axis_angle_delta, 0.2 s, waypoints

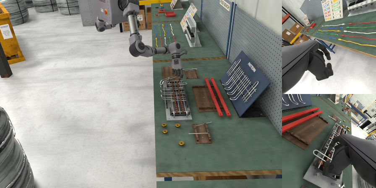R 235 -553 87, 8 0 -100, -51 -86 -4, 22, tips 16 21 108, 23 72 110, 5 43 74, -11 40 66, -27 38 60. L 420 439 192, 0 0 -100, -86 -50 0, 2, tips 15 -34 108, 22 -59 109, 5 -43 74, -11 -40 66, -27 -38 60. Base. Camera -784 -1846 955, 39 76 -52, 86 -50 -7

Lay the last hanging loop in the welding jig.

right position: 2.5 2.0 0.1; rotation: -0.01 0.03 1.00 18.7; gripper: 2.1; thumb: 0.0 0.0 0.0; index: 0.0 0.0 0.0; middle: 0.0 0.0 0.0; ring: 0.0 0.0 -0.1; little: 0.0 0.0 -0.1
left position: 0.0 0.0 0.0; gripper: 0.2; thumb: 0.0 0.1 0.0; index: 0.0 0.0 0.0; middle: 0.0 0.0 0.0; ring: 0.0 0.0 0.0; little: 0.0 0.0 0.0
